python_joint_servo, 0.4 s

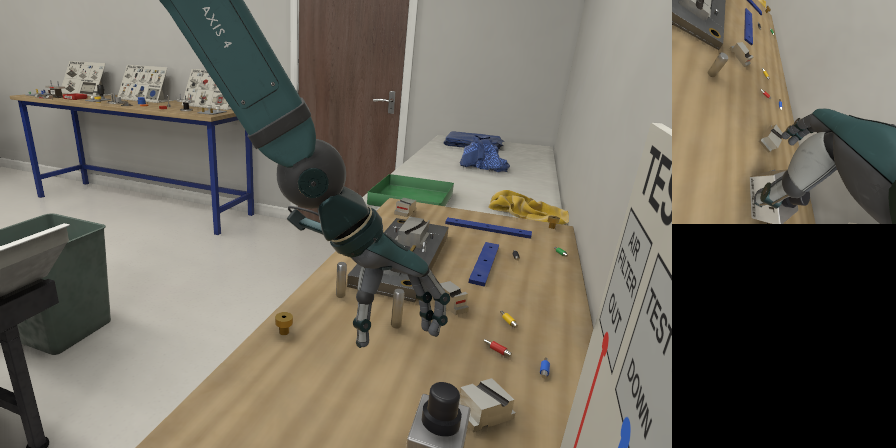R joints 60 51 98 -6 -21, 375 -532 149, -16 -15 -98, 73 -68 -1, 82, tips 15 -2 125, 21 96 126, 4 95 126. Torso joints 850. Base. Camera -125 -658 490, 85 37 -36, 41 -91 4
arm.servo_j([1.040, 0.884, 1.706, -0.110, -0.360])
arm.gripper.move(0.082)
arm.move_thumb(0.015, -0.002, 0.125)
arm.move_index(0.021, 0.096, 0.126)
arm.move_middle(0.004, 0.095, 0.126)
torso.move(0.850)
base.move(0.000, 0.000, 0.000)

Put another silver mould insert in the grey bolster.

arm.servo_j([1.027, 1.067, 1.324, 0.081, -0.357])
arm.gripper.move(0.083)
arm.move_middle(0.004, 0.096, 0.126)
